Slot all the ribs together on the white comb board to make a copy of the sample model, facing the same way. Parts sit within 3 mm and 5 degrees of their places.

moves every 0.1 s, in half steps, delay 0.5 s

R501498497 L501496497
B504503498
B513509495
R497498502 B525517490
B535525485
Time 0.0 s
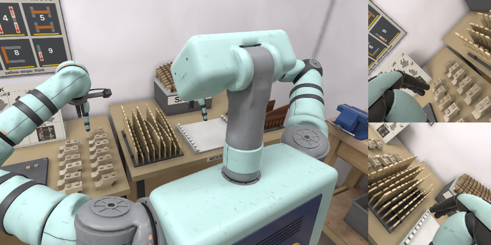C531 R514595434500600500451500587081t513490603i518589604m503589605e599555431 L422595412500600500549500413080t513510603i518411604m503411605e400578331

B542529483
B545531482
L502498499 B544530482
B539526484
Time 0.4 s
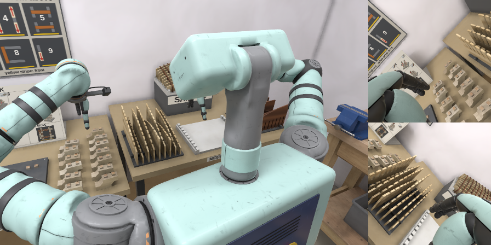C531 R513595435500600500452500588081t513490603i518589604m503589605e597555432 L421594415500600500548501412080t513510603i518411604m503411605e398578333

B529520488
B517512493
hold
hold
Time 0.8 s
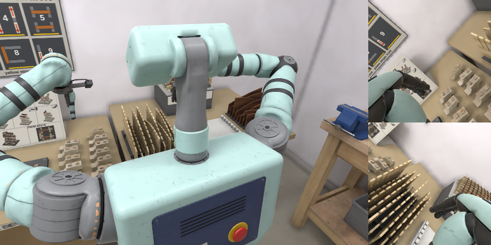C531 R496595448501600500457501590081t513490603i518589604m503589605e583555438 L403596433501600500543499410080t513510603i518411604m503411605e379578349

hold
hold
hold
hold
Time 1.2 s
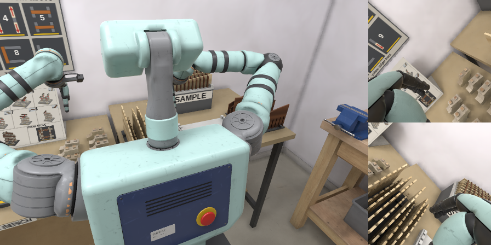C531 R489595455501600500460501592081t513490603i518589604m503589605e574555443 L395596442501600500540499408080t513510603i518411604m503411605e366578362

hold
hold
hold
hold
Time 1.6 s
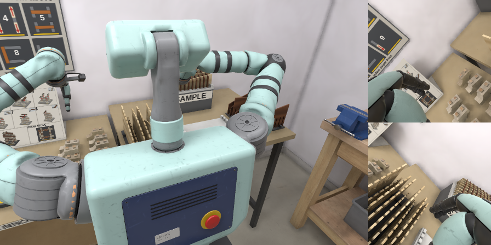C531 R490595454500600500460500592081t513490603i518589604m503589605e573555443 L397595441500600500540500409080t513510603i518411604m503411605e366578362

hold
R498502497498498501500
R494506490492496502500
R491510480487496505500
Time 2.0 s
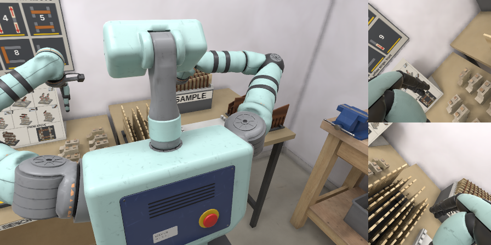C531 R490595454501600500460500592081t513490603i518589604m503589605e573555443 L396595442500600500540500409080t513510603i518411604m503411605e366578362

R487516473482494508500e499512505
R482522464474490510500
R477522456466488513500e498522508
R474522446459488517500
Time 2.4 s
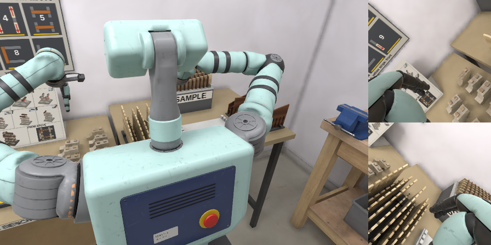C531 R489596453500600498459501591081t513490603i518589604m503589605e573555443 L396595442500600500540500409080t513510603i518411604m503411605e366578362

R470518439453490522500e502532508
R466508432446494526500
R463496427439496530500e505538509
R461482428431500533500e504538507
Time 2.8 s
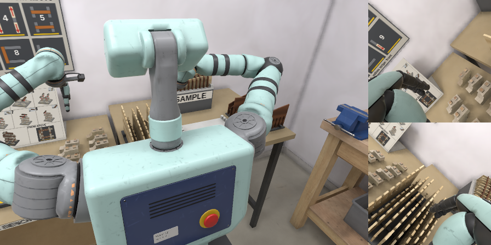C531 R485600446494598481453514587081t513490603i518589604m503589605e573558444 L396595441500600500540500409080t513510603i518411604m503411605e366578362

R460464435423508535500e504544507
R459448448416514534500e502548508
R457432469409520531500e498548508
R455418494405526527500e492544507
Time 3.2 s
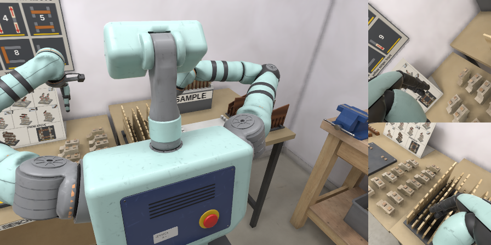C531 R478603431481582446443536574081t513490603i518589604m503590605e573565446 L396595442501600500540500409080t513510603i518411604m503411605e366578362

R453416515399528521500e486544508
R454416540395530514500e480538509
R451422563391530507500e473538513
R449432584387528500500e466538513
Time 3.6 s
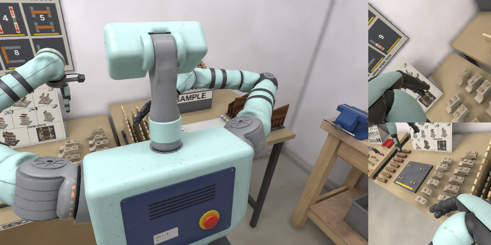C531 R468593417461532414436558550081t513490603i518589604m503590605e574573448 L396595442501600500540500409080t513510603i518411604m503411605e366579362

R450448602385526497500e465534511
R453470610382526496500e464532509
R455496615382524491500
R459520613382520487500e463534507
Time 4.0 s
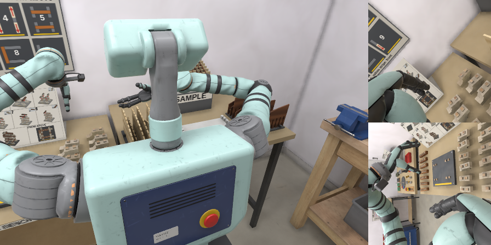C531 R457572423443461428435575512081t513490603i518589604m503590605e571581450 L396595441500600500540500409080t513510603i518411604m503411605e366578362

R460544608381518485500
R462564598380516484500
R463580584382514480500
R466594566384512474500e460518502
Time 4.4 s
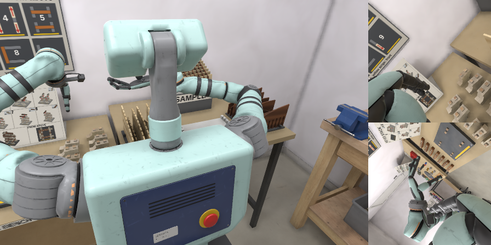C531 R445562449432427493435564460081t513490603i518589604m503590605e564587452 L396595442500600500540500409080t513510603i518411604m503411605e366578362

R469600546384512470500
R471598526385510460500e450508501
R481582506397508453500e449490504
R494560490415506452500e454482504
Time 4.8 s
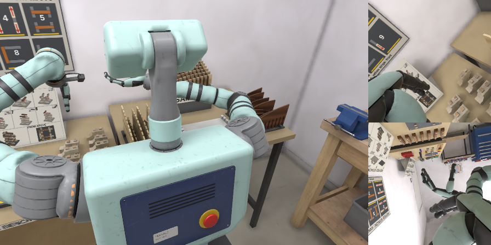C531 R436575475428460557433519428081t513490603i518589604m503590605e556595453 L396595442500600500540500409080t513510603i518411604m503411605e366578362

R505540481432506454500e457480502
R515522478444506454500e459478501
R522512474452504456500e461478500
R524504473459502461500e464480498
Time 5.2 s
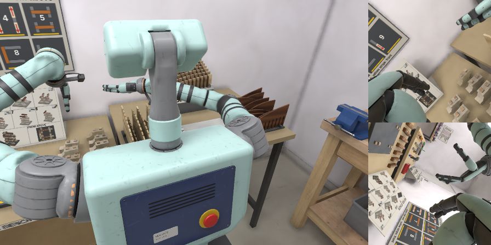C531 R429600484433536565426476437081t513490603i518589604m503590605e546598454 L396595442500600500540500409080t513510603i518411604m503411605e366578362

R524498473466502464500e467480498
R525494474469502467500e468482497
R524492477476500470500e470484496
R523488480481500474500
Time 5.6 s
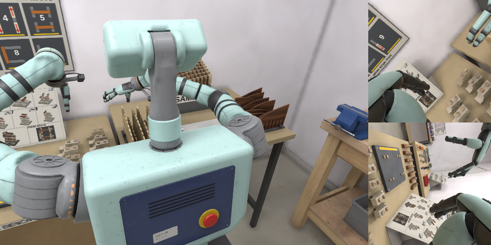C531 R431610480457582537415476453081t513490603i518589604m503590605e537594454 L396595442500600500540500409080t513510603i518411604m503411605e366578362

R522490483484500477500e477488497
R518490487487500482500
R514490488490500487500
R511492491495500491500e486496496
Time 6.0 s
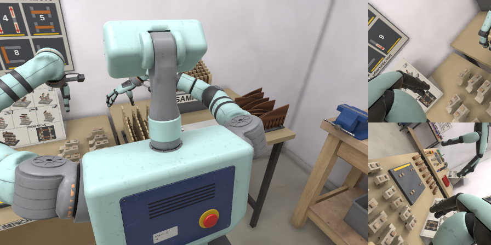C531 R437611473481597514409488459081t513490603i518589604m503590605e531590454 L396595442500600500540500409080t513510603i518411604m503411605e366578362

R509496495497500495500
R504496495
hold
hold
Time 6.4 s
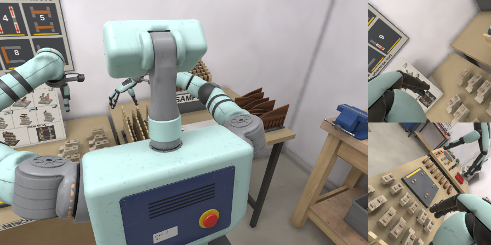C531 R441609470496600502408498460081t513490603i518589604m503590605e527587454 L396595442501600500540500409080t513510603i518411604m503411605e366578362

hold
hold
R503496498
R505494497
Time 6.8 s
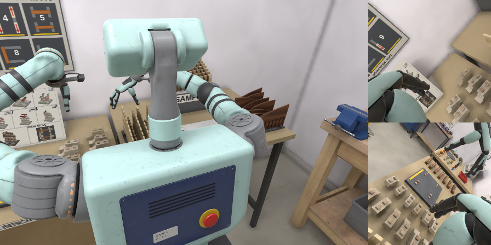C531 R442609469500600500408500460081t513490603i518589604m503590605e526586453 L396595441501600500540500409080t513510603i518411604m503411605e366578362

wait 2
R502506499t500501500i500499500m500499500
R501516502t500506501i500494501m500493500
R502524503t500511501i500488501m500488500
R502530503t500515501i500486501m500488500
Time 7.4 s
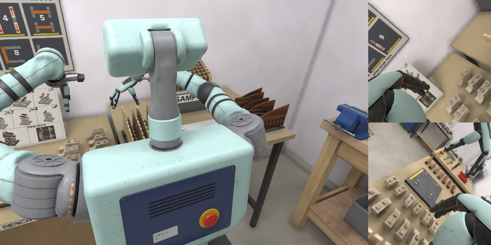C531 R442608469500600500408500460081t513490603i518589604m503590605e527586453 L396595442501600500540500409080t513510603i518411604m503411605e366578362

R500534504t500513500i500488500m500488500
R499536505t500512500i500489500m500488500
R498536504t500512500i500489500m500488500
R498534504502500499500t500513500i500489500m500488500
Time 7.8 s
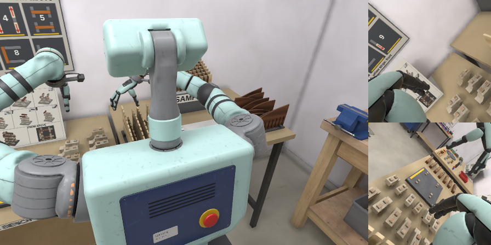C531 R442611469500600500408500460080t513493604i518585605m503586605e527587453 L396595442501600500540500409080t513510603i518411604m503411605e366578362

R500528504t500512500i500488500m500488500
R499520503t500510500i500488500m500488500
R501508502t500508500i500494500m500495500
R502500499t500503500i500495500m500495500
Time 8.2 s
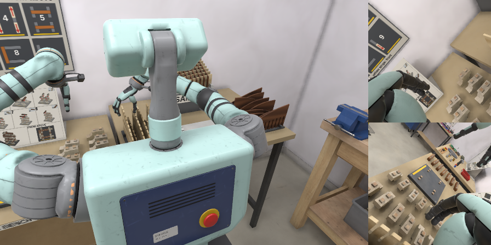C531 R442620471500600500408500460049t513508605i518570605m503571605e526592453 L396595442501600500540500409080t513510603i518411604m503411605e366578362

Rt500499500m500499500
Rt501509497i500491498m500495499
R503498498t500502500i500499500m500498500
R503500498t501511497i500494498m500496499
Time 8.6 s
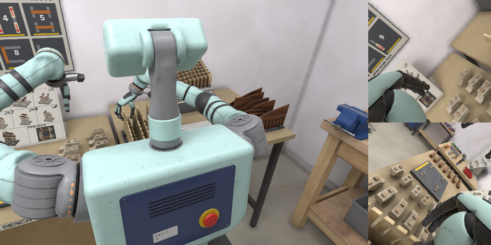C531 R441626472500600501408501460022t513522605i518556606m504556605e525595452 L396595442501600500540500409080t513510603i518411604m503411605e366578362

R502504499t499498501i500504500m500501500
R502508499i500503500m500501500
R503508498
R503508498
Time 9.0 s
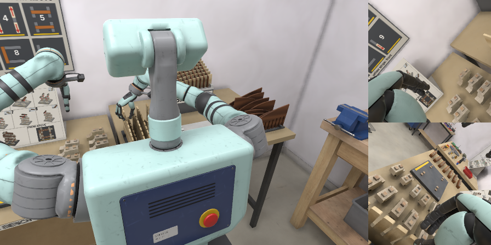C531 R441626472500600501408501460012t513527604i518550605m504553605e525596452 L396595442501600500540500409080t513510603i518411604m503411605e366578362

R503508498
R502506496
R502506496
R502508499
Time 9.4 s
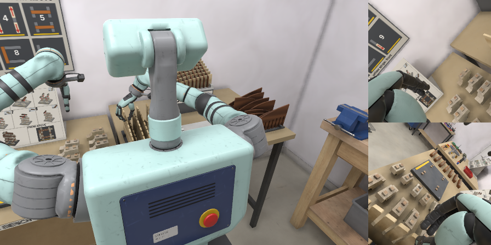C531 R441628472500600501408500460012t513528604i518552605m504553605e525596452 L396595442501600500540500409080t513510603i518411604m503411605e366578362

R502508499
R502508496
R502504496
hold
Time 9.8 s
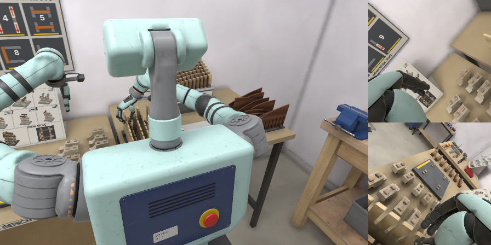C531 R441630472500600501408501460014t513526604i518552605m504553605e525598451 L396595442501600500540500409080t513510603i518411604m503411605e366578362

hold
Rt500503500i500498500m500497500
Rt500505500i500496500m500496500
Rt500505500m500495500
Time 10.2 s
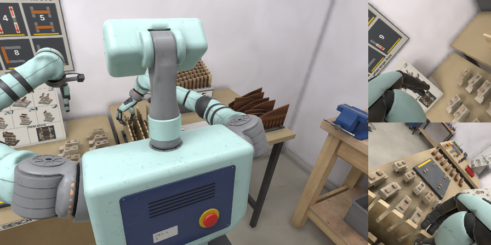C531 R441632472500600501408500460014t513526604i518552605m504553605e525599451 L396595442501600500540500409080t513510603i518411604m503411605e366578362

Rt500505500i500496500m500495500
Rt500505500i500496500m500495500
Rt500502500i500496500m500497500
Rt500499500m500501500
Rt501512496i500495498m500496498
Rt503522491i499489495m500493497
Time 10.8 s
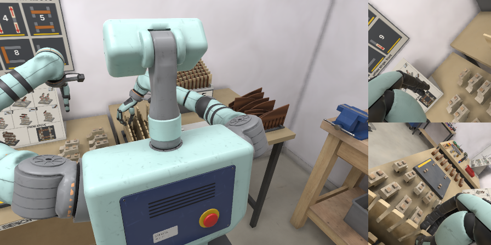C531 R441632472500600501408501460007t513530604i518549605m504549605e525599451 L396595442501600500540500409080t513510603i518411604m503411605e366578362

Rt504529486i499485492m501491495
Rm501491495
Ri500484492m501490495
R502492499t504526487
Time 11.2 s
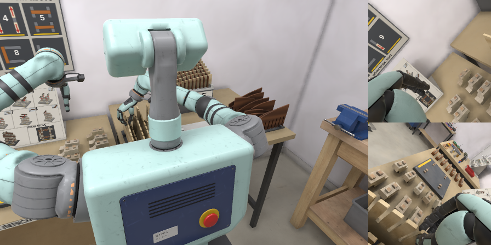C531 R441632472500600501408501460004t512530605i518547606m503547606e525599451 L396595441501600500540500409080t513510603i518411604m503411605e366578362

R502488499
R503486498
R503486498
R503484498
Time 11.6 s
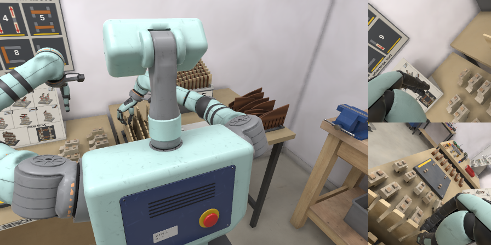C531 R441632472500600501408501460000t512533604i514546604m504546605e525599451 L396595442501600500540500409080t513510603i518411604m503411605e366578362

R503484498
R501484497
R502484499
R503484498
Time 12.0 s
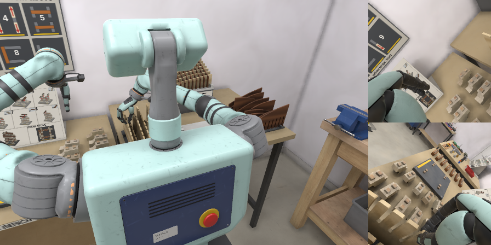C531 R441631472500600501408501460000t512533604i514546604m504546605e525599451 L396595442501600500540500409080t513510603i518411604m503411605e366578362

R503484498
R503488498
R503492498
hold
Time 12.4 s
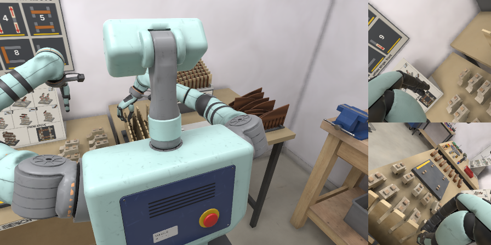C531 R441629472500600501408500460000t512533604i514546604m504546605e525597451 L396595442501600500540500409080t513510603i518411604m503411605e366578362

hold
hold
R502488496t502526487i502483492
R502478496
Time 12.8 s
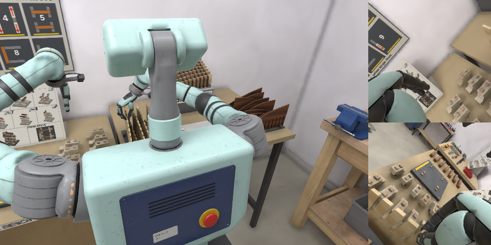C531 R441626472500600501408501460000t512533604i514546604m504546605e525596452 L396595442501600500540500409080t513510603i518411604m503411605e366578362

R503466498
R502456499i499486494
R503446501
R505436501500502500500i497488495
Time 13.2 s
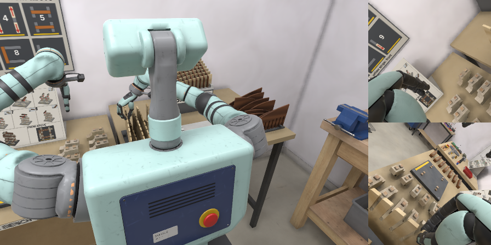C531 R441626472500600501408501460000t512533604i514546604m504546605e525596452 L396595442501600500540500409080t513510603i518411604m503411605e366578362

R511428503500504500500t504524488i496489494m499487493
R520422507500508500500
R533420513500514500500t505521489i499485492
R545426518498520501500t505520490i501483491m504489495
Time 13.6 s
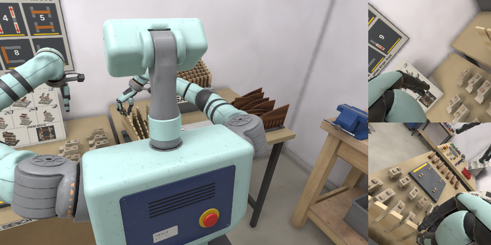C531 R441620472500600501408500460000t512533604i519545605m505547606e525592452 L396595442501600500540500409080t513510603i518411604m503411605e366578362

R560446528498526501500
R572470537500532500500t499519490i500484492m503493496
R576488540499534498500m501490494
R577498539497534499500
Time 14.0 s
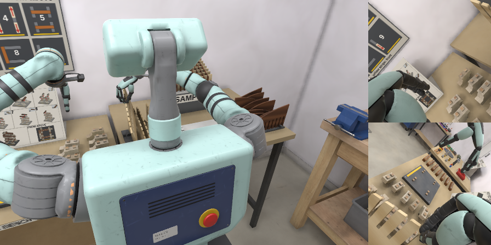C531 R443605473500600501407501463000t510537603i515545605m500547606e526583453 L396595442501600500540500409080t513510603i518411604m503411605e366578362

R577506539500534500500
R577508539500534500500
R577510539500534500500
R579512538500534500500t497518491i497486493m501488493
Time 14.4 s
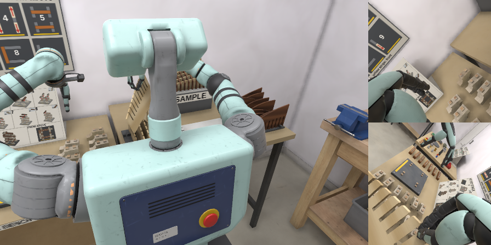C531 R455593480500600501402500482000t516538603i519545605m504547606e537578455 L396595441501600500540500409080t513510603i518411604m503411605e366578362

R577512539499534498500
R575510538497534499500
R575508538500534500500t498517491i502480489m503491495
R577508539500534500500t496517492i503482491m503493497
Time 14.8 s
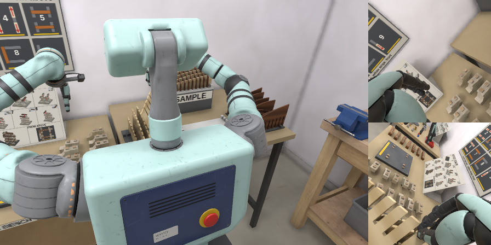C531 R472595489500600500400500509000t516538603i520544605m503547606e553579454 L396595442501600500540500409080t513510603i518411604m503411605e366578362

R577510539500534500500
R576512537499534498500
R575514535499534498500t495517491m501490494
R574518536500534500500
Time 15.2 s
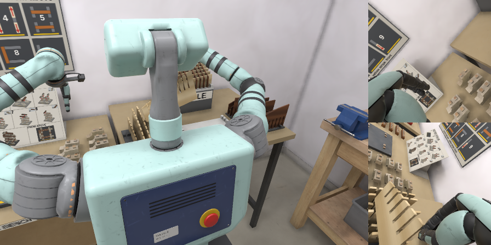C531 R489598498499600499406500535000t514538603i514546605m501544604e567579451 L396595442501600500540500409080t513510603i518411604m503411605e366578362

R570530534502532499500
R565544529502530499500t493517491
R558548524500526500500
R550544522500522500500
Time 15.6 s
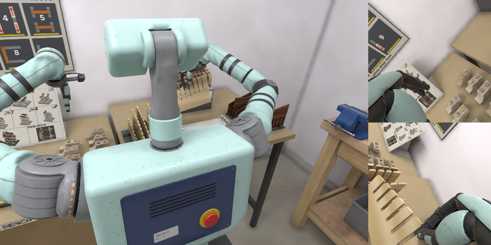C531 R507601507499600499419500558000t515538603i516545605m503546606e577579447 L396595442500600500540500409080t513510603i518411604m503411605e366578362

R539540519499518498500e507508496
R531538514499514498500t492516492
R524530509502512499500
R517520506502508499500
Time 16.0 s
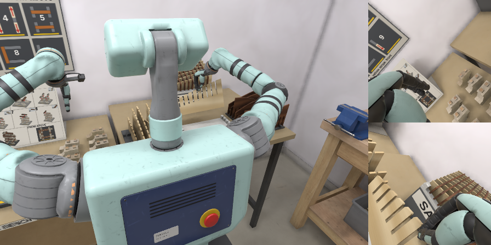C531 R522609515499600499435500576000t515538603i516545605m502545605e584581443 L396595442500600500540500409080t513510603i518411604m503411605e366578362

R513514502500506500500
R507508500500504500500
R503502501
Rt492517491i500482490
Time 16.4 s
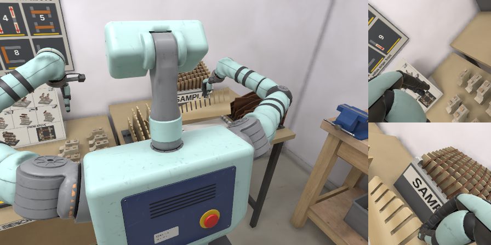C531 R532619520498600498447501585000t514538603i516545605m502546605e587583441 L396595442500600500540500409080t513510603i518411604m503411605e366578362

hold
hold
Ri499484491
hold
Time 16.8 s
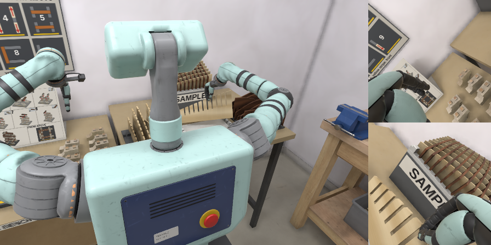C531 R535624521498600499451500587000t514538603i516545605m502546605e588584441 L396595442500600500540500409080t513510603i518411604m503411605e366578362

R498496497
R497496495
hold
hold
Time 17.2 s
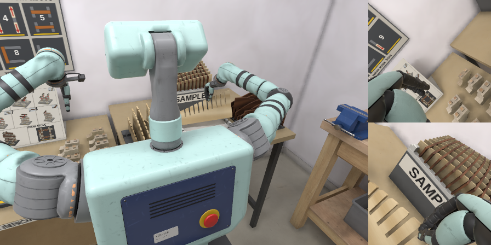C531 R535624522499600499451501587000t514538603i518544605m502547606e588585441 L396595442500600500540500409080t513510603i518411604m503411605e366578362

R500494496503500501500
R500494496504498502500t493516491m502487493
R500496496505496504500
R500496496507494505500
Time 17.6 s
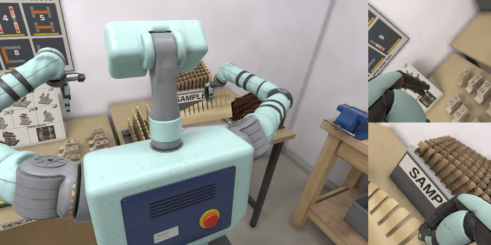C531 R535624521499600499451501587000t513538603i517544605m502547606e588585441 L396595442500600500540500409080t513510603i518411604m503411605e366578362

R500496496511492507500
R500498496511492507500
R500496496512492509500
R501496495515490510500
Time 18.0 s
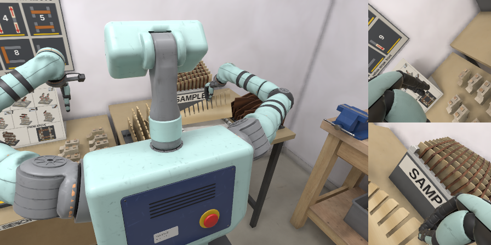C531 R534624521498600500451499587000t513538603i517544605m501547606e589585440 L396595442500600500540500409080t513510603i518411604m503411605e366578362

R501498495515490510500
R501498495514490508500
R501500495514490508500
R501500495515490510500
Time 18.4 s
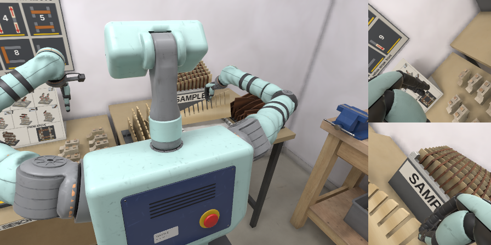C531 R534624521493600507446490584000t513537603i517544604m500546605e592586438 L396595442500600500540500409080t513510603i518411604m503411605e366578362

R501500495515490510500
R501500495512490509500
R500500496510492506500
R500498496509494504500
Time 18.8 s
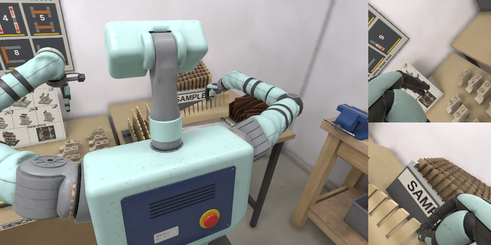C531 R534624521485597517442477578000t513537603i517544604m500546605e595587434 L396595442500600500540500409080t513510603i518411604m503411605e366578362

R500496496507496505500
R500498496505496504500
hold
Ri499484491m504487492
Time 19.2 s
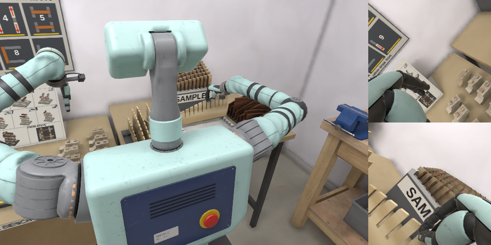C531 R535625521476594526438465570000t513537603i517544604m500546605e598590432 L396595442500600500540500409080t513510603i518411604m503411605e366578362

hold
hold
R498498497500504500500
R498502497499506503500
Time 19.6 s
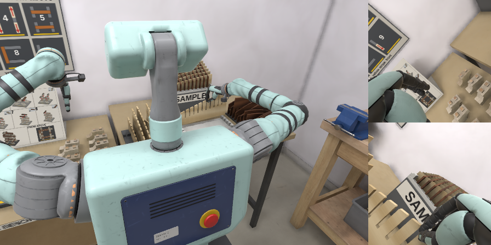C531 R534625521472591530436459566000t513537603i517543604m500546605e599592430 L396595442500600500540500409080t513510603i518411604m503411605e366578362

R500502496499506503500
R500500496499506503500
hold
Ri499488493m503485491
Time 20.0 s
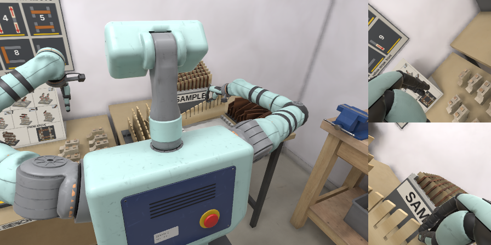C531 R534626521472591530436459565000t513537603i518543604m502547606e599592430 L396595442500600500540500409080t513510603i518411604m503411605e366578362

hold
hold
Rt497514494i500490495m503488493
Rt498512496i500492496m503489494
